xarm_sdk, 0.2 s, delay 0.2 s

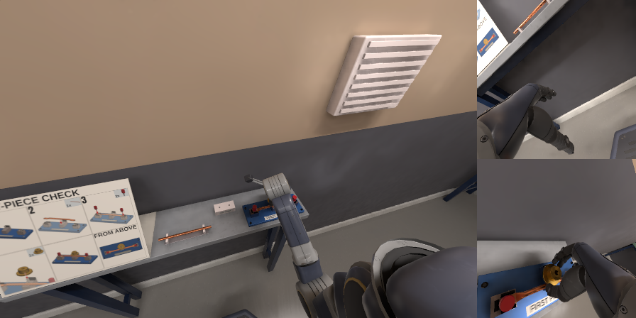R 477 -277 948, -1 0 -100, 75 -66 -1, 42, tips 15 18 125, 24 75 126, 7 76 126, -10 40 64, -21 39 58. L 169 172 698, 23 0 -97, -97 -8 -23, 96, tips 15 12 123, 21 -106 124, 4 -106 125, -13 -107 122, -28 -104 102. Base. Head -15 40. Camera 113 -23 1526, 74 -20 -64, -26 -97 0
right.set_servo_cartesian([476.7, -277.2, 947.9, -179.6, 0.4, 48.4])
right.set_gripper_position(373)
right.move_thumb(14.8, 18.3, 124.5)
right.move_index(23.8, 75.3, 125.5)
right.move_middle(6.7, 75.5, 125.6)
right.move_ring(-9.7, 40.3, 64.1)
right.move_little(-21.3, 39.0, 58.4)
left.set_servo_cartesian([168.6, 172.0, 697.6, -166.5, -0.9, -85.6])
left.set_gripper_position(850)
left.move_thumb(15.0, 12.0, 123.1)
left.move_index(21.1, -105.7, 124.2)
left.move_middle(4.0, -106.2, 125.3)
left.move_ring(-12.6, -106.9, 121.5)
left.move_little(-28.1, -104.4, 102.2)
base.move(0.0, 0.0, 0.0)
head.move(-15.1, 40.1)

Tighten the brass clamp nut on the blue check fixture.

right.set_servo_cartesian([476.7, -277.3, 948.5, -179.9, -0.1, 95.5])
right.set_gripper_position(372)
right.move_thumb(14.8, 18.4, 124.6)
right.move_index(23.7, 75.2, 125.6)
right.move_middle(6.7, 75.4, 125.6)
right.move_ring(-9.7, 40.3, 64.9)
right.move_little(-21.3, 39.1, 60.0)
left.set_servo_cartesian([168.8, 172.1, 697.5, -166.4, -0.9, -85.6])
base.move(-0.2, -0.1, 0.0)
